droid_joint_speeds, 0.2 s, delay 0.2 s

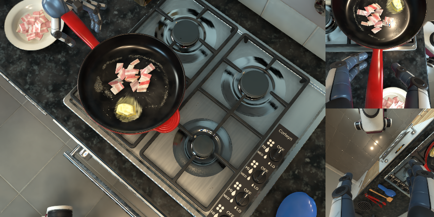R joints 155 -6 53 75 -20 -83 -37, 456 66 318, 0 0 -100, 0 100 0, 126, tips 0 -75 145, 23 74 147, 0 74 147, -23 74 147. L joints 150 38 -59 79 39 -72 -46, 373 653 102, 27 -36 -89, -77 -63 2, 58, tips 0 37 145, 23 -37 146, 0 -38 147, -23 -98 133. Torso joints 209. Camera 552 150 978, 2 30 -95, 100 -8 0

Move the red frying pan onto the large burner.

[0.02, 0.00, 0.01, -0.01, 0.00, -0.02, 0.00, 0.00, 0.000, 0.000, 0.000, 0.000, 0.000, 0.000, 0.000, 0.000, 0.000, 0.000, 0.000, 0.000, 0.19, -0.46, -0.21, 0.35, -0.13, 0.00, 0.07, 0.53, 0.000, 0.000, 0.000, 0.000, 0.000, 0.000, 0.000, 0.000, 0.000, 0.000, 0.000, 0.000, -0.007]
